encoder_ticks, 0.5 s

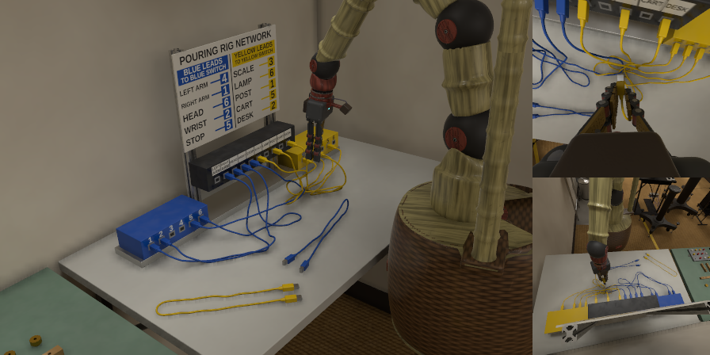R joints 31 13 26 104 7 30 -34, 501 -258 159, 13 0 -99, -4 -100 0, 14. Torso joints 252. Base. Camera -66 1212 864, 40 -80 -44, -90 -42 -6
2397,2198,2349,3235,2130,2386,1656,14,252,0,0,2048

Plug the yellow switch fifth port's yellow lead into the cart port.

2383,2296,2321,3124,2084,2412,1845,8,252,0,0,2048
